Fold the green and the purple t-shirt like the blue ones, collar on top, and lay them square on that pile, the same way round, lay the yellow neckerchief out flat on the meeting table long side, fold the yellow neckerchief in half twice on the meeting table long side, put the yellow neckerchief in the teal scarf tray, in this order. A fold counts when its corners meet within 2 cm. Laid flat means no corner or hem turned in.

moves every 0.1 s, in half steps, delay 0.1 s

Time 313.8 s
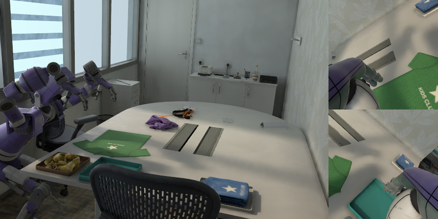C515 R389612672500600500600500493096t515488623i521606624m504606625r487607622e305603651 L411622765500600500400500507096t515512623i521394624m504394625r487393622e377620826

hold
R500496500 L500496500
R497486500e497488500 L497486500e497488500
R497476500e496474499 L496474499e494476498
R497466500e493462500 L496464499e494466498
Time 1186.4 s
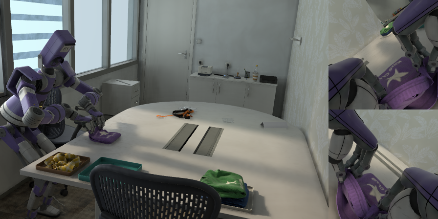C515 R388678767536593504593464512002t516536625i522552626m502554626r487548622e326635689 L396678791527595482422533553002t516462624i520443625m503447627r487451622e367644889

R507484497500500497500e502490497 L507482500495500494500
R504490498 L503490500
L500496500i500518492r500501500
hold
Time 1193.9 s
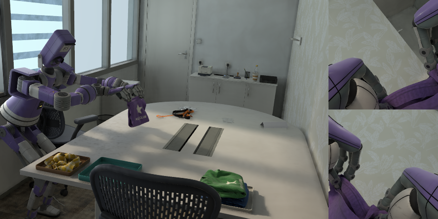C515 R448624776574567493567426494002t516536625i522552626m502554626r487548622e358617715 L463623798560567457446574540001t517462624i519444625m508446627r487452622e378622889

hold
hold
R498498499
R500490500e494530508 L497492500e498500499
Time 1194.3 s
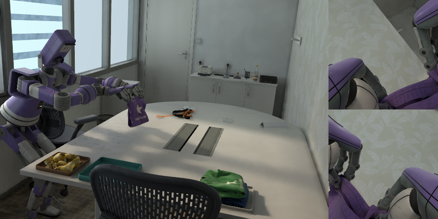C515 R448624776574567493567426494002t516536625i522552626m502554626r487548622e358617715 L463623798560567457446574540001t517462624i519444625m508446627r487452622e378622889

R499474502e487556522 L497474500e496500492
R498460499e482550532 L500458500e494494488
R500448497500500497500e482534539 L500448500e495484487
R501444498e484522543 L500444500498500499500e496478488
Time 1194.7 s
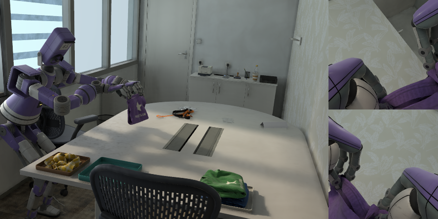C515 R448618776574567493567426494002t515536625i522552626m502554626r487548622e356625719 L462618798560567457446574540001t517462624i519444625m508446627r487452622e377621888

R500452500e485508538 L500452500e495478489
R499456502e485498536 L500456500e495476489
R500460500e486494534 L500460500e495474489
R498460499e485494536 L499460502e495474489
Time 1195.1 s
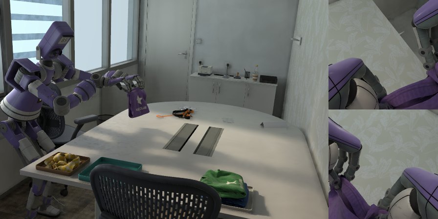C515 R448606776574567493566425494002t515536625i522552626m502554626r487548622e353627728 L462607798561566456446575539001t517462624i519444625m508446627r487452622e377616885

R498462499e483494542 L500462500e495478487
R500470500e478496548 L502470501e492480484
R500488500500502500500e474502548 L502488501502500501500e489488485
R500502500e479510539 L502500501e492502487
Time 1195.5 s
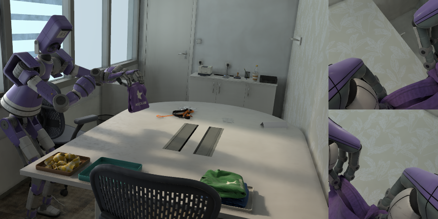C515 R448598776574567493566425494002t515536625i522552626m502554626r487548622e349625737 L462598798561566456446575539001t517462624i519444625m508446627r487452622e375611883

Re491512520
R500502500500500500500 L500500500
R500494500
hold
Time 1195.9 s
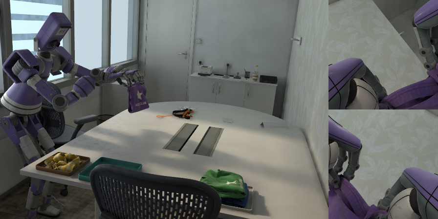C515 R448599776574567493567426493002t515536625i522552626m502554626r487548622e346627742 L463599798560567457446574540001t517462624i519444625m508446627r487452622e374611881

hold
hold
Re509482470
R499498502e518458439
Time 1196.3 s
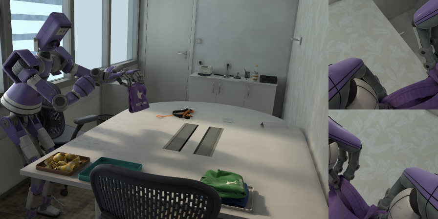C515 R448599776574567493567426493002t515536625i522552626m502554626r487548622e346627742 L463599798560567457446574540001t517462624i519444625m508446627r487452622e374611881

Re521442429
Re520434433
Re517428441
Re516424450
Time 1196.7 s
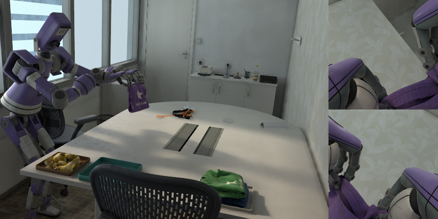C515 R448599776574567492566425493002t515536625i522552626m502554626r487548622e350616728 L463599798560567457446574540001t517462624i519444625m508446627r487452622e374611881

Re516420457
Rm503488494e514416463
Re511414471
Re508416481
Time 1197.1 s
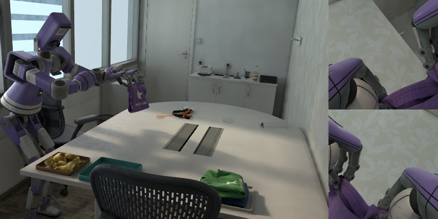C515 R448599776574566492566425493002t516536625i522552626m503554626r487548622e354599719 L463599798560567457446574540001t517462624i519444625m508446627r487452622e374611881

Re509414491
Re507412497
Re504412505
Re502412514
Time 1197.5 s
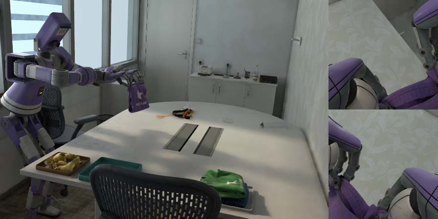C515 R448599776574566493566425493002t516536625i522552626m504554627r487548622e355580717 L463599798560567457446574540001t517462624i519444625m508446627r487452622e374611881

Re501418520
R498500499
Re498480503
hold
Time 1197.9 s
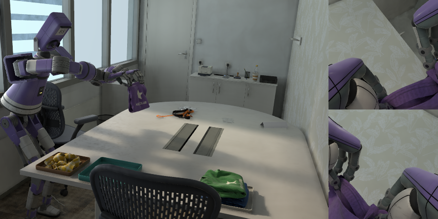C515 R448598776574566493566425493002t516536625i522552626m504554627r487548622e356565719 L463599798560567457446574540001t517462624i519444625m508446627r487452622e374611881

hold
hold
hold
hold
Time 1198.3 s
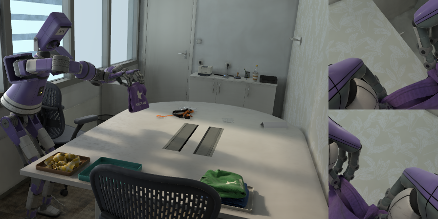C515 R448599776574567493567426493002t516536625i522552626m504554627r487548622e356564720 L463599798560567457446574540001t517462624i519444625m508446627r487452622e374611881

hold
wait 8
B501499500
B501497500
R501500498 B500495500
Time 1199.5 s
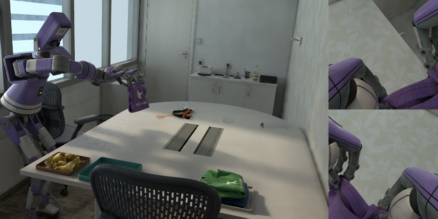C515 R448599776574567493567426494002t516536625i522552626m504554627r487548622e356564720 L463599798560567457446574540001t517462624i519444625m508446627r487452622e374611881

B500492500
B501490500
B501489500
B501487500
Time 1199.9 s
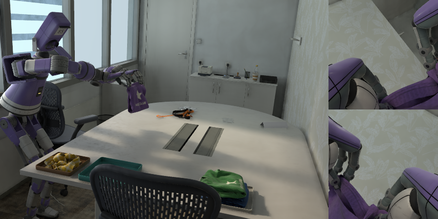C515 R447599772574567493567426493002t516536625i522552626m504554627r487548622e355564717 L462598794560567457446574540001t517462624i519444625m508446627r487452622e373611878

B501485500
B501483500
B501482500
B502480500
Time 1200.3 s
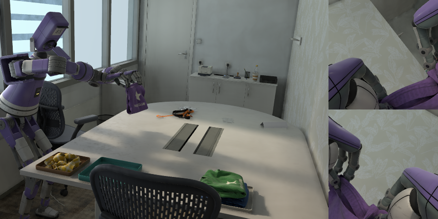C515 R446599765574567493567426493002t516536625i522552626m504554627r487548622e354564710 L460599788560567457446574540001t517462624i519444625m508446627r487452622e372611871

B502478500
B502476500
B502474500
B502473500
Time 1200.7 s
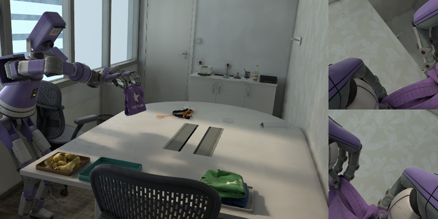C515 R444599755574567493567426493002t516536625i522552626m504554627r487548622e352564701 L459599778560567457446574540001t517462624i519444625m508446627r487452622e370611862

B502472500
B502470500
B502469500
B503468500
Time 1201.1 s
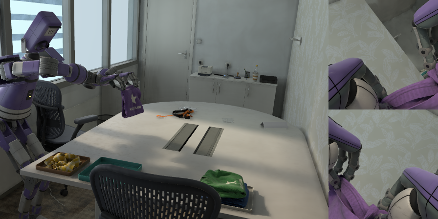C515 R441599743574567493567426493002t516536625i522552626m504554627r487548622e349564689 L456599765560567457446574540001t517462624i519444625m508446627r487452622e368611850

B503467500
B503465500
B503464500
B503463500
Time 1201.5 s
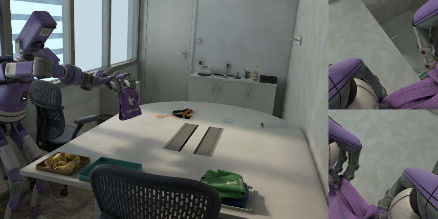C515 R438599728574567493567426493002t516536625i522552626m504554627r487548622e347564674 L453599751560567457446574540001t517462624i519444625m508446627r487452622e365611835

B503462500
B503462500
B502462500
B503460500
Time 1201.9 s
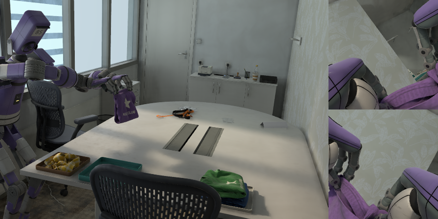C515 R435599712574567493567426493002t516536625i522552626m504554627r487548622e343564658 L450599734560567457446574540001t517462624i519444625m508446627r487452622e362611819

B503460500
B503461500
B503461500
B503460500
